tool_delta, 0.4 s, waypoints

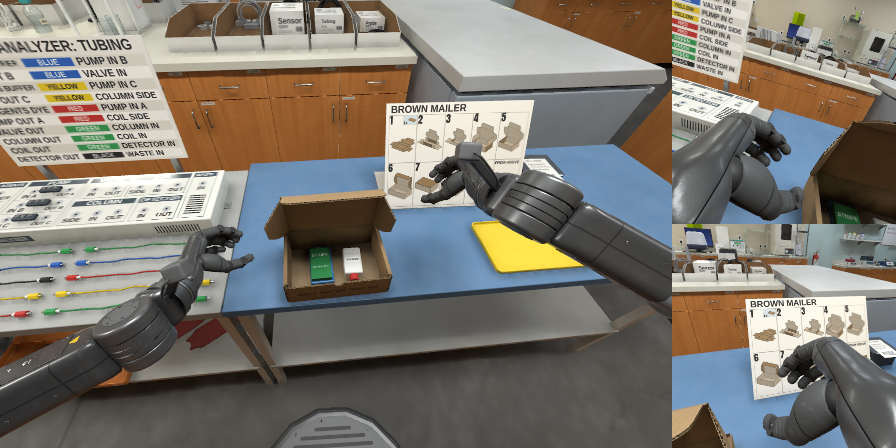R 192 350 422, -45 77 45, 45 -23 86, 46, tips 15 16 125, 21 77 125, 4 77 125, -12 78 122, -27 80 109. L -188 432 332, 61 56 57, 56 21 -80, 40, tips 15 -19 125, 21 -75 125, 4 -75 125, -13 -75 121, -27 -77 110. Base. Head -3 46. Camera 1397, 0 74 67, 100 0 0

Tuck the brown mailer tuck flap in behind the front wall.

R541506495509481480499t500500500i500500500m500500500r500500500l500500500 L502493502487490516501t500501500i500500500r500499500l500500500 E499500
